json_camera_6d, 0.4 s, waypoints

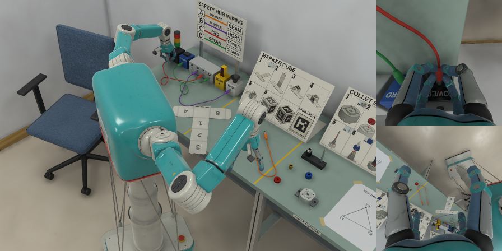R 184 98 1351, 0 63 78, -72 -54 44, 126, tips 0 -73 123, 72 0 123, 0 72 123, -72 0 123. L -115 -394 2438, 11 64 76, -99 5 10, 13, tips 0 12 122, 13 0 122, 0 -15 123, -15 0 122. Base. Camera 1403, 0 -73 -68
{"right": {"position": [0.184, 0.098, 1.351], "rotation": [-0.696, 0.556, -0.454, -0.718, -0.540, 0.439], "gripper": 0.126, "thumb": [0.000, -0.073, 0.123], "index": [0.072, 0.000, 0.123], "middle": [0.000, 0.072, 0.123], "ring": [-0.072, 0.000, 0.123]}, "left": {"position": [-0.115, -0.394, 2.438], "rotation": [-0.028, 0.764, -0.644, -0.993, 0.051, 0.104], "gripper": 0.013, "thumb": [0.000, 0.012, 0.122], "index": [0.013, 0.000, 0.122], "middle": [0.000, -0.015, 0.123], "ring": [-0.015, 0.000, 0.122]}, "base": [0.000, 0.000, 0.000]}

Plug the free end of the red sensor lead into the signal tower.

{"right": {"position": [0.184, 0.098, 1.352], "rotation": [-0.696, 0.555, -0.455, -0.718, -0.541, 0.439], "gripper": 0.126, "thumb": [0.000, -0.073, 0.123], "index": [0.072, 0.000, 0.123], "middle": [0.000, 0.072, 0.123], "ring": [-0.072, 0.000, 0.123]}, "left": {"position": [-0.103, -0.404, 2.444], "rotation": [-0.024, 0.780, -0.625, -0.989, 0.073, 0.129], "gripper": 0.000, "thumb": [-0.001, -0.007, 0.109], "index": [-0.014, -0.001, 0.103], "middle": [-0.002, 0.017, 0.100], "ring": [0.016, -0.001, 0.101]}, "base": [0.000, 0.000, 0.000]}
